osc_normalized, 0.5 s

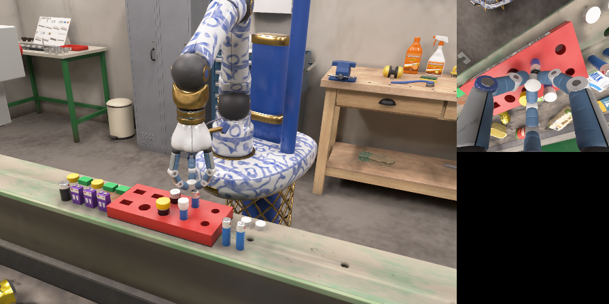R 462 174 93, -1 -1 -100, 72 69 -1, 16, tips 0 -15 145, 13 8 145, -16 7 146. Base. Camera 1004 665 492, -74 -54 -40, -59 80 2

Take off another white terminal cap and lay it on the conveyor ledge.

[-0.105, 0.298, 0.037, 0.000, 0.000, 0.000, 0.98, 0.000, -0.032, 0.025, 0.031, 0.018, 0.031, -0.026, 0.027, 0.028, 0.000, 0.001, 0.001]
